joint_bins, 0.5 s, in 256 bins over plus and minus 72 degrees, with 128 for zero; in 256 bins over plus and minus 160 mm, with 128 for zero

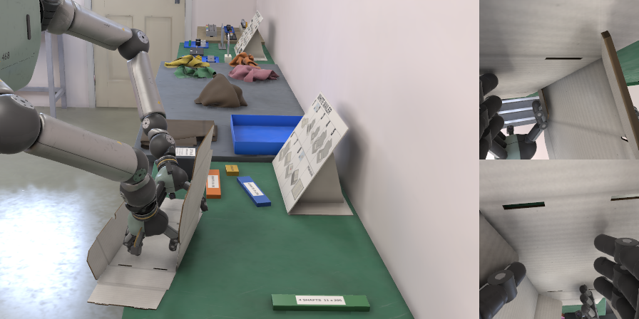R joints 69 41 -105 95 -37 2 -41, 486 -75 42, 2 53 -85, -100 1 -1, 65, tips 0 -41 145, 23 41 147, 0 41 146, -23 41 146. L joints 59 52 -116 96 12 7 -46, 506 103 48, 40 -77 -50, 92 34 20, 111, tips 0 66 145, 23 -64 147, 0 -63 147, -23 -62 147. Torso joints 796. Base. Camera 831 -1365 758, -11 93 -35, 99 13 4

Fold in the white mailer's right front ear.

130 148 125 141 124 126 120 134 128 127 128 128 128 128 128 128 128 128 128 128 128 128 128 128 128 128 128 185 128 124 129 128 128 128 128 130 129 128 131 129 128 128 128 128
